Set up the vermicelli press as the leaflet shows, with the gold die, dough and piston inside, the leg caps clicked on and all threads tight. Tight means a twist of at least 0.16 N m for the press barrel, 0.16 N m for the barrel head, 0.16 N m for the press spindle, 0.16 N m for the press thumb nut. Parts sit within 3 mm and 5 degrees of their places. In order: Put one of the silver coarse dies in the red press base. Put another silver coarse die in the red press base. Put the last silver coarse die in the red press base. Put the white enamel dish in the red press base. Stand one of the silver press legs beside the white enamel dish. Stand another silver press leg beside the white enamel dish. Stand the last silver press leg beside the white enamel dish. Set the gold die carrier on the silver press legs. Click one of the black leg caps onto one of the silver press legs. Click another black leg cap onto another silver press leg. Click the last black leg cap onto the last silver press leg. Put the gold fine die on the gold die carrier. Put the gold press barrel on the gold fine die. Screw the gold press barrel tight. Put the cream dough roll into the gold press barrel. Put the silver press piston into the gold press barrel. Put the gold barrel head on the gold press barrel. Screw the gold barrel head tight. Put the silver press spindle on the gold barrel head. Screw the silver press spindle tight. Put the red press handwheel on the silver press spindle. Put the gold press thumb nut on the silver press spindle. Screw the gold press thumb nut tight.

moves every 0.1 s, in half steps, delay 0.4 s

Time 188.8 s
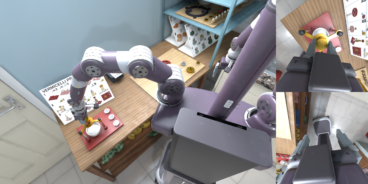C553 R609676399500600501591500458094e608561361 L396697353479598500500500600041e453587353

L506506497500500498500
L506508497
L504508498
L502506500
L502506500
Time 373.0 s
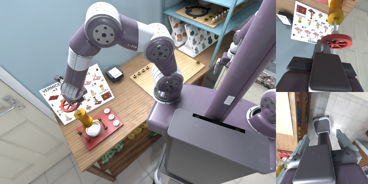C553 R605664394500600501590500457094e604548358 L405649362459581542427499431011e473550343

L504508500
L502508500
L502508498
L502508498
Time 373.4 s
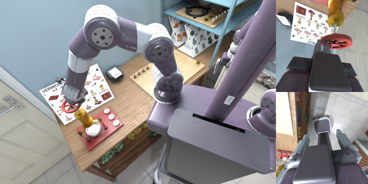C553 R605664394500600501590500457094e604548358 L405651362459581542427499431011e472551343

L502506498
L502502498
hold
hold
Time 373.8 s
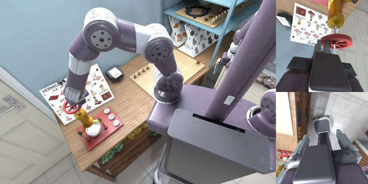C553 R605664394500600501590500457094e604549358 L404654362459581542427499431011e471553343

hold
L502500500500500500515
L502500500500500500506
hold
hold
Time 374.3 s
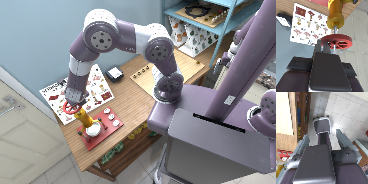C553 R605665394500600500590500457094e604549358 L405654362459581542427499431011e471553343

hold
hold
L502488498
L502472498
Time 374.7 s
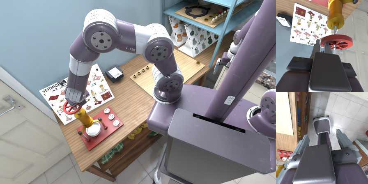C553 R605664394500600500590500457094e604549358 L405654362459581542427499431017e471553343

L510462503498506498500
L521460510493516493500
L534472520489524491505
L544492525487528491500
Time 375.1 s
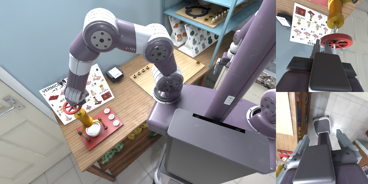C553 R605664394500600501590500457094e604549358 L404652361459581542427499431017e472551343

L547508527487530489500
L548516525485532488500
L550520525485532490500
L548520525485532492500
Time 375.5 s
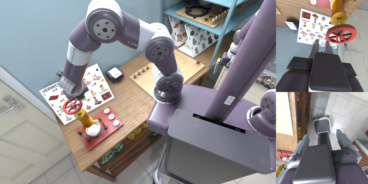C553 R605664394500600501590500457094e604549358 L411646365470586542417498444022e475546346

L548520523483532494505
L548520523483532494500
L548520523483532494500
L546522523482532496500
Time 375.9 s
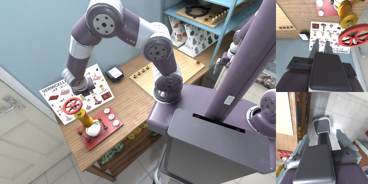C553 R605664394500600501590500457094e604549358 L422651372487593535405499468022e475546350

L544522523482532498500
L542520522484530498500
L544520523484530498505
L544520521482532500500
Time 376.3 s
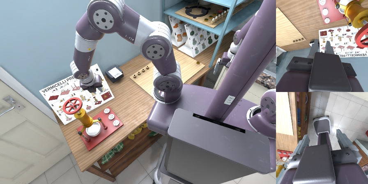C553 R605664394500600501590500457094e604548358 L432656377497597524400499492027e476545355

L542520520482532502500
L542520522484532502500
L542522522486532503500
L542522524490532503500
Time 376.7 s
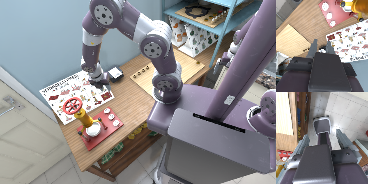C553 R605664394500600501590500457094e604548358 L440661381501599512401500514032e477546362

L543522527494534503505
L547522527498534502500
L547522529500536500500
L547522529500536498500
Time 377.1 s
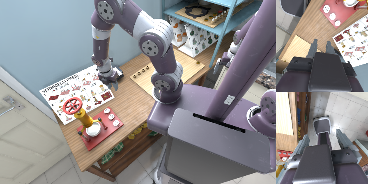C553 R605665394500600500590500457094e604548358 L449666386500600501407500538032e478547370

L547522529502536500500
L547522529502536500500
L547522529502536498506
L547524529500536498500
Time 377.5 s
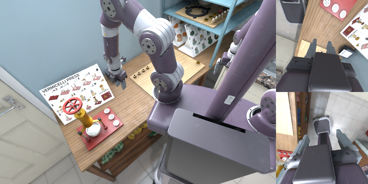C553 R605665394500600500590500457094e604548358 L460672394500600499423500564037e481549377

L547524529500536500500
L547522531502536500500
L549522531502536498500
L547524529502536498500
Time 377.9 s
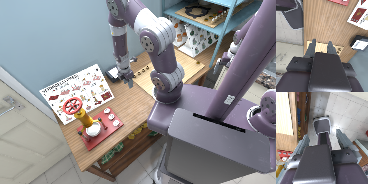C553 R605665394500600500590500457094e604548358 L469677399499600499441501581043e484553385

L547524529502536500500
L547524529502536500505
L543520527500532498503
L538518522500528498500
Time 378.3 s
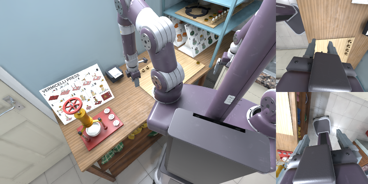C553 R605665394500600500590500457094e604548358 L481683407499600499469500595043e488557393

L527512515502520500500
hold
hold
hold
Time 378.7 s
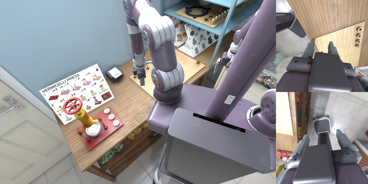C553 R605665394500600500590500457094e604548358 L488687412500600499489501599046e494561401

hold
hold
hold
hold
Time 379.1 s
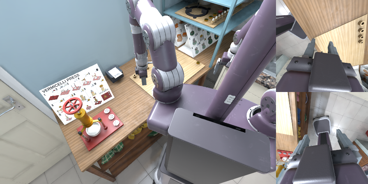C553 R605665394500600500590500457094e604548357 L490688413499600500493500600046e495562401

B503498500
B512493500
B525486501
B536480501
B544475501
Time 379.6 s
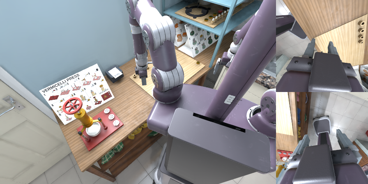C553 R605665394500600500590500457094e604549358 L490688413500600500493500600046e496562402

B550472501
B551472501
B547474500
B541477500
